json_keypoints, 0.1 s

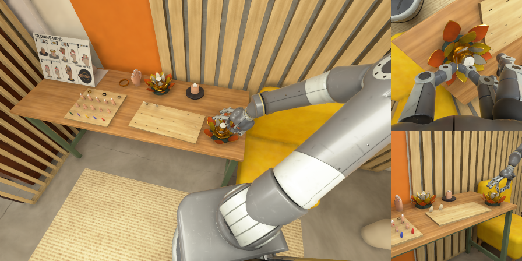R 504 -130 119, 29 21 -93, 75 55 36, 0, tips 0 -11 175, 30 96 176, 0 9 177, -30 95 176. Base. Head -10 56. Camera 10 144 882, 55 -10 -83, -17 -98 0
{"arm": {"points": [468.4, -155.6, 231.0, 496.1, -135.8, 115.5, 511.2, -124.9, 122.8], "thumb": [0.0, -10.7, 175.2], "index": [30.3, 96.2, 176.0], "middle": [0.0, 9.3, 177.1], "ring": [-30.3, 94.8, 176.0]}, "base": [0.0, 0.0, 0.000], "head": [-0.175, 0.976]}

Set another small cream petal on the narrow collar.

{"arm": {"points": [470.5, -156.6, 227.4, 498.2, -136.7, 111.9, 513.3, -125.8, 119.2], "thumb": [0.0, -2.8, 172.0], "index": [30.3, 96.5, 175.8], "middle": [0.0, -2.4, 171.7]}, "head": [-0.177, 0.976]}
